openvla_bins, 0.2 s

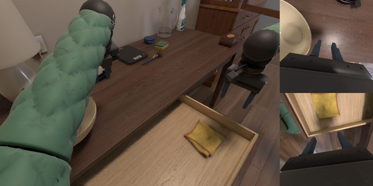R 349 24 573, 2 77 64, -68 -46 57, 70. L -136 -61 552, -14 61 78, 79 -41 46, 34. Camera 1228, -2 -77 -64

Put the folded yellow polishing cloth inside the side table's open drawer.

128 127 128 128 128 128 162 128 128 128 128 128 128 79
